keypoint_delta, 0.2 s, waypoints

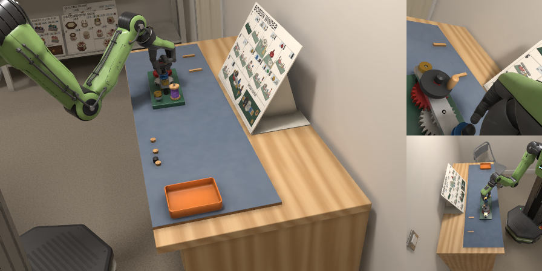R -180 674 1445, 1 100 1, 74 -1 67, 11, tips 15 28 124, 15 66 126, 6 43 71, -10 40 65. Base. Camera 780, -4 55 83, 100 6 0

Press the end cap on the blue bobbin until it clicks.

R500495502494500496500501502t500500500i500499500m500500501r500500500 B500500500
